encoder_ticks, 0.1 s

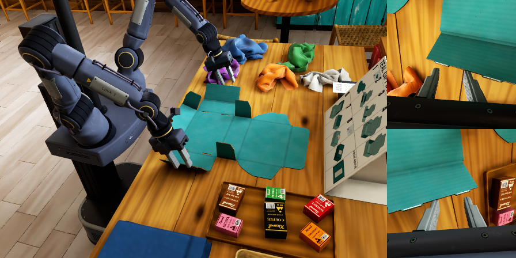R joints 4 19 2 111 -37 32 -64, 491 -256 82, 37 0 -93, 93 -5 37, 41. L joints 17 19 15 111 -43 34 -61, 490 269 80, 37 1 -93, -93 -5 -37, 40. Torso joints 430. Base. Camera 842 -902 808, -33 71 -63, 93 35 -9
2093,2259,2073,3314,1622,2410,1317,41,2239,2260,2219,3315,1555,2430,1353,40,430,0,0,2048

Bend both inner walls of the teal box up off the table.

2043,2247,2089,3298,1627,2463,1361,42,2188,2250,2235,3304,1561,2476,1399,41,430,0,0,2048
